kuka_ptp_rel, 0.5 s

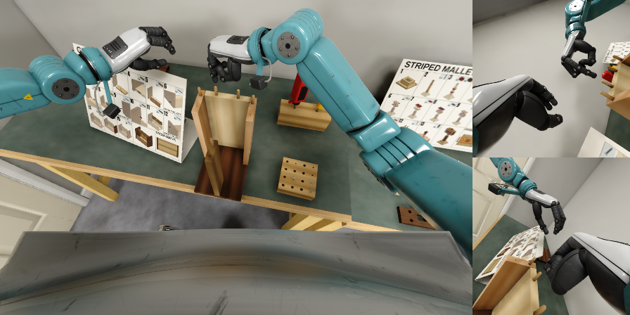R joints 48 13 -43 97 50 -63 0, 504 49 1122, 12 32 -94, 57 75 33, 0, tips 21 45 80, 17 48 124, 6 44 74. L joints 75 63 -93 106 -101 -10 163, 545 171 1154, 64 -42 -65, -33 62 -71, 21, tips 15 -29 124, 21 -65 126, 4 -65 126. Torso joints 441. Base. Head 0 62. Camera 95 0 1478, 47 0 -88, 0 -100 0

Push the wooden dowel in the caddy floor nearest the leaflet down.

R: PTP_REL {A1 -0.71, A2 0.02, A3 -0.28, A4 -0.39, A5 -0.28, A6 0.88, A7 -0.50}
R: SET_index({index_x 0.0, index_y 2.1, index_z -0.1})
L: GRIP(20.9)
